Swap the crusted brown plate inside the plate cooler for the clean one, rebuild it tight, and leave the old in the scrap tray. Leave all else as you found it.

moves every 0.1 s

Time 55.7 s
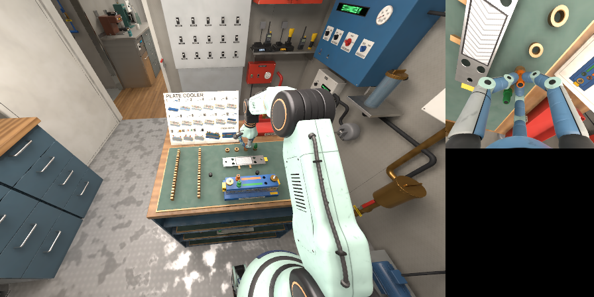C548 R535654395500600499491501600009t500489646i511506646m488507646e544548321 E495549

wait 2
Rt500511494i485493491m516491490
Rt500504498i495497497m506497497
Rt500499500i501500500m499500500
Rt500497500i503501500m497501500
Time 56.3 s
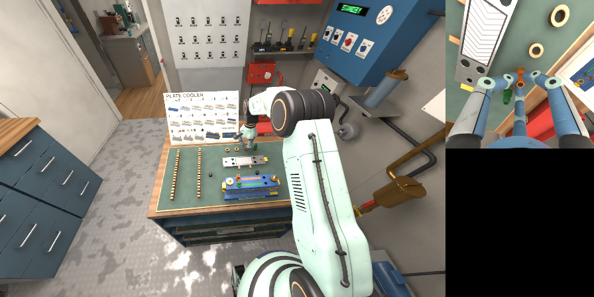C548 R535654395500600499491501600011t500488647i512507646m487508647e544548321 E495549

Rt500495500i504502500m496502500
Rt500490500i508505500m493504500
Rt500492500i505503500m495503500
hold
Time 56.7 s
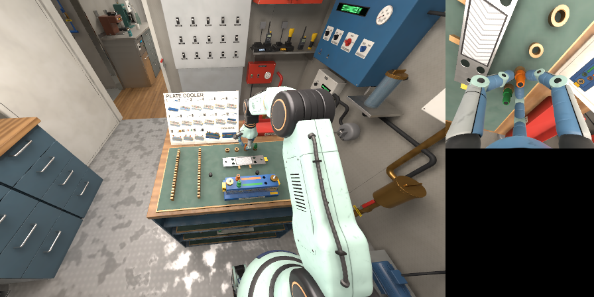C548 R535654395500600499491501600026t500479647i519510646m481511647e544548321 E495549

hold
Ri500500501
Rm501500500
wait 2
R500485500
R500468500
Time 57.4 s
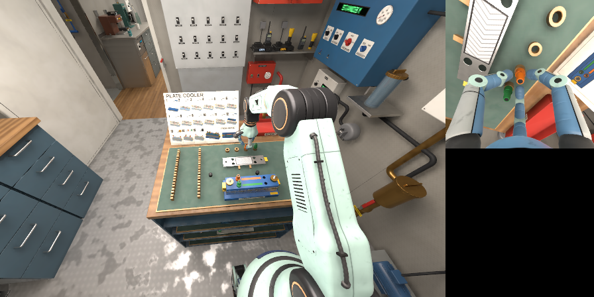C548 R535649395500600499491501600028t500478646i519511647m481511647e544547320 E495549

R500459500
R500460497
R498465490500501500500
R495472480500503500500
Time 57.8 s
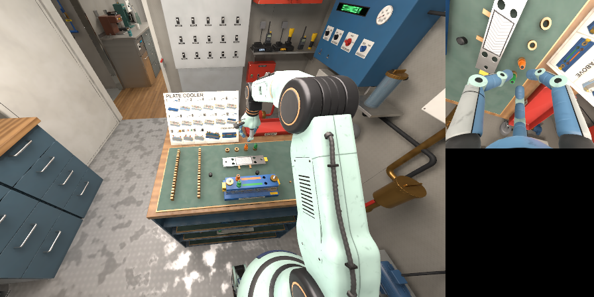C548 R534633392500600500492500600028t500478646i519511647m481511647e544538314 E495549

R492483467499505500500
R489492456499506500500
R487497450500506500500
R487499447500506500500
